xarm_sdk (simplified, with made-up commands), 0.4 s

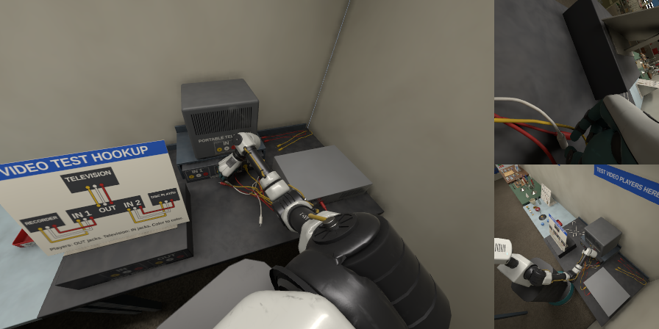R 516 -295 43, 31 3 -95, -10 99 0, 1, tips 16 35 123, 16 58 124, 7 44 72, -10 40 64, -21 39 58. Base. Head -38 45. Camera 68 -55 668, 53 -43 -73, -62 -79 1
arm.set_servo_cartesian([516.4, -294.6, 42.9, -179.9, 18.2, -174.0])
arm.set_gripper_position(10)
arm.move_thumb(15.6, 34.9, 122.5)
arm.move_index(16.2, 58.1, 123.7)
arm.move_middle(6.7, 43.9, 72.3)
arm.move_ring(-10.2, 40.5, 64.4)
arm.move_little(-21.2, 39.3, 58.2)
base.move(0.0, 0.0, 0.0)
head.move(-38.2, 45.2)

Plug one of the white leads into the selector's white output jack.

arm.set_servo_cartesian([515.8, -291.2, 29.5, -179.7, 16.8, -172.7])
arm.set_gripper_position(68)
arm.move_thumb(14.4, 30.4, 123.8)
arm.move_index(15.3, 63.2, 125.5)
arm.move_middle(6.1, 43.9, 73.9)
arm.move_ring(-10.2, 39.6, 65.9)
arm.move_little(-21.1, 38.9, 60.0)
base.move(-0.1, 0.1, 0.0)
